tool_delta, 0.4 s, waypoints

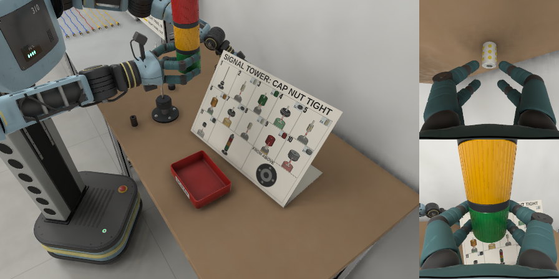R -52 345 643, 87 0 49, 49 0 -87, 48, tips 18 -32 131, 19 33 131, -19 33 131, -19 -32 131. L 163 638 1006, 66 74 -16, 24 0 97, 30, tips 18 23 131, 19 -23 131, -19 -23 131, -19 23 131. Base. Camera 691, 0 70 72, 100 0 0

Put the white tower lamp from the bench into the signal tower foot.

R501500500500500500485t500532490i500450471m500450474r500549473 L509500509500500500484t500492500i500508500m500508500r500494500 B500500500
